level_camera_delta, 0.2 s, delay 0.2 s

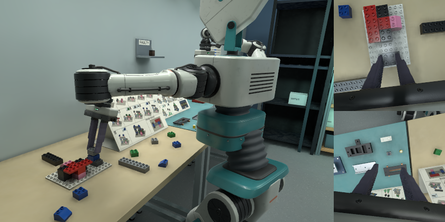R 220 145 1336, 0 100 0, -76 0 -65, 57. L -268 369 795, -16 96 -23, -86 -2 50, 30. Base. Camera 438, 1 25 97, 100 -4 0

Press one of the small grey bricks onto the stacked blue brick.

R500501500500500500500 L501511500499500500470 B500500500
